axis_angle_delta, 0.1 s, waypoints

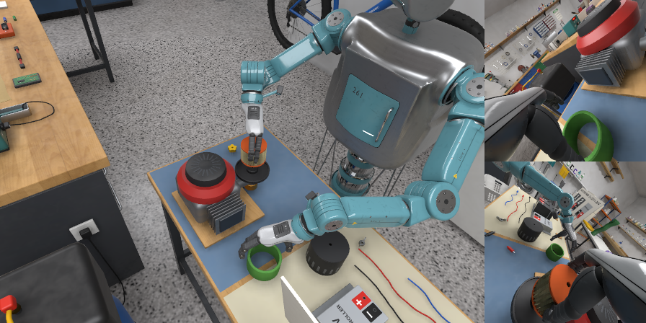R 530 -82 196, 4 5 -100, 58 81 7, 73, tips 16 1 125, 21 92 127, 4 88 125. L 664 167 89, 10 -5 -99, -89 45 -11, 96, tips 15 18 120, 21 -111 121, 4 -111 123. Base. Camera 965 438 846, -42 -55 -72, -82 57 4

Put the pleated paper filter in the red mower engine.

right position: -0.1 0.2 -0.2; rotation: -0.36 -0.93 0.00 1.5; gripper: 5.8; thumb: -0.1 1.4 0.0; index: 0.0 -0.1 0.0; middle: 0.0 -1.1 -0.1
left position: 0.0 0.0 0.0; thumb: 0.0 -0.1 0.0; index: 0.0 0.0 0.0; middle: 0.0 0.0 0.0
base: 0.0 0.0 0.0
